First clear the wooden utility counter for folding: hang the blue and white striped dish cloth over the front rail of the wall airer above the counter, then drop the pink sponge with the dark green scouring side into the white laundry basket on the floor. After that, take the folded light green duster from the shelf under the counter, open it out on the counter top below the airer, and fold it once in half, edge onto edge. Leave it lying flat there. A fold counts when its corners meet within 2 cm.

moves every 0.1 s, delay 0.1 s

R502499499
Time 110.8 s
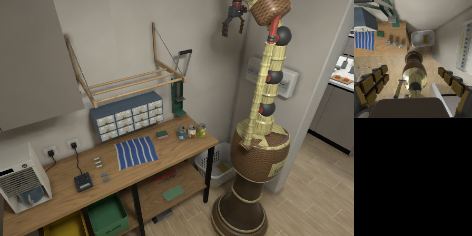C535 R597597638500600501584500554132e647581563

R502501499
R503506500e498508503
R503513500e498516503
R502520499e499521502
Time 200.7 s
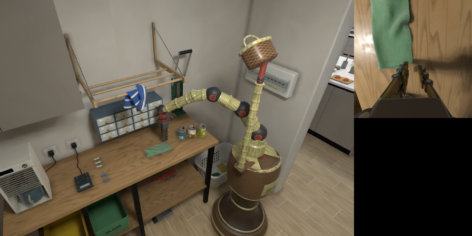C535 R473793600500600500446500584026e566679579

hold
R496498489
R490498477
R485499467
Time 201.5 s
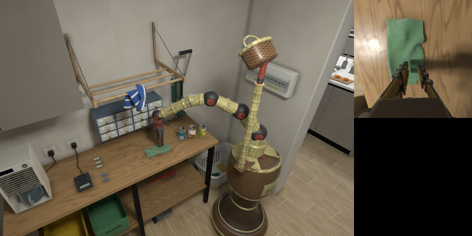C535 R465795584501600501446500584026e561683571

hold
hold
hold
hold
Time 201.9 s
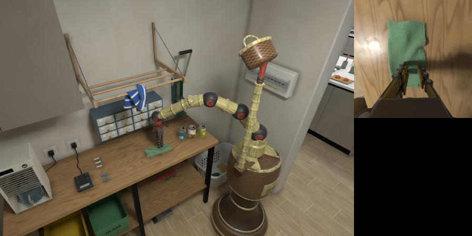C535 R465796583501600500446500584026e560684571

R501499499
R501501499
R502503500
R502504500
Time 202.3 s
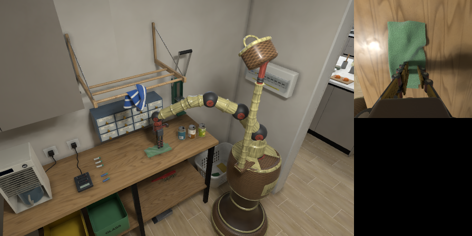C535 R464797582501600500446500584026e560684570

R502504500
R502504499
R502504499
R502505499
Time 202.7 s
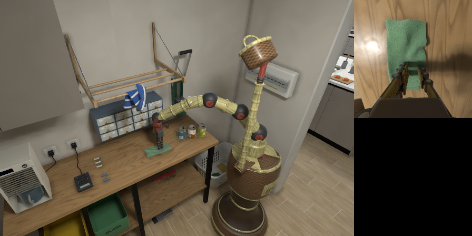C535 R464799582500600500446500584026e559685571

R502498500
hold
hold
hold
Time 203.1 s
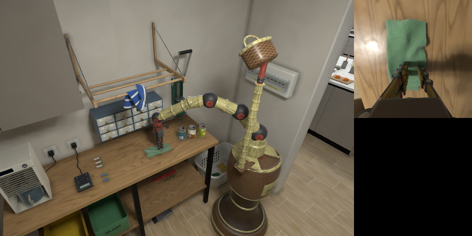C535 R464799582500600500446500584026e559685571

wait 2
R502500499
R502501500
R502501505
R502501511
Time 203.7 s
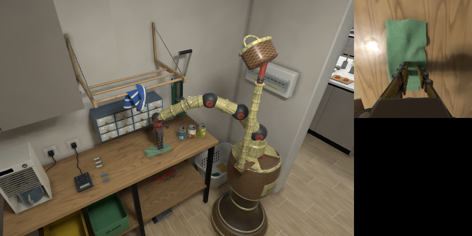C535 R464799583500600500446500584026e559686571

R503501516
R503500518
R503500517
R503500514
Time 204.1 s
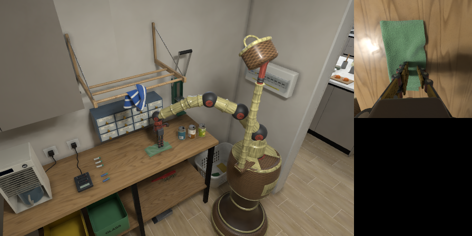C535 R465799588500600500446500584026e559686574

R502497508
R502493503
R503487503
R506482507
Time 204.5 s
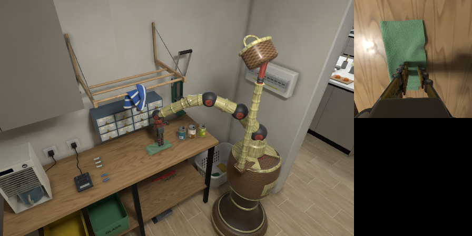C535 R465799592501600500446501584026e559686575

R510482515
R514487522
R513492521
R510497515
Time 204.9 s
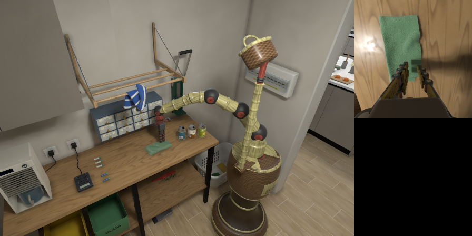C535 R468793598500600500446500584026e563682578

R505499507500500500500
hold
hold
hold
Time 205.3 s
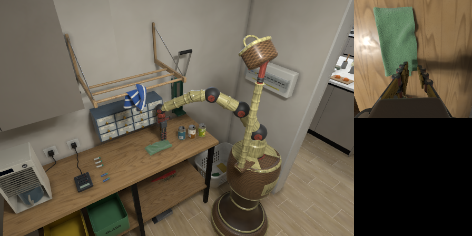C535 R470793603500600500446500584026e564681580

R502498500
R502500500
R501503499
R501504499500501500500
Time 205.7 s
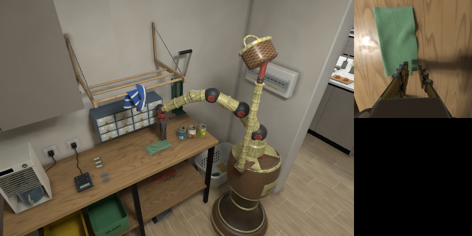C535 R470793603500600500446500584026e564681580

R501503499
R501503499
R501504499
R501504500
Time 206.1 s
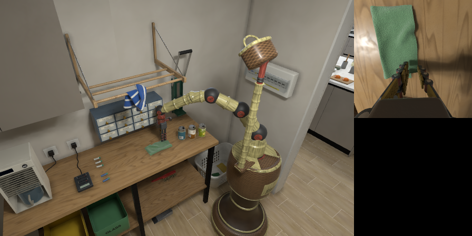C535 R470796602500600500447500585026e563682580

R501503500500501500500
R502503500
R502504499
R502504499
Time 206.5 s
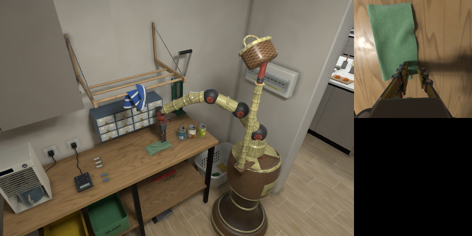C535 R470798602501600500448500585026e562684580

R502503499
R502503500
R502498500
hold
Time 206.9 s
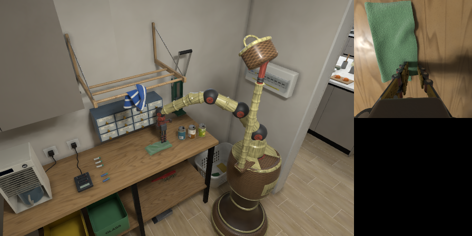C535 R470800602500600500447500585026e562684580

hold
hold
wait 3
R501498499500500501490
R501498499500500501490
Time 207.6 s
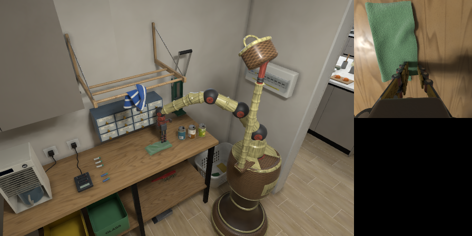C535 R470799602500600500448500585026e562684580

R502498500500500500490
hold
R501499500
R501499500501500500490
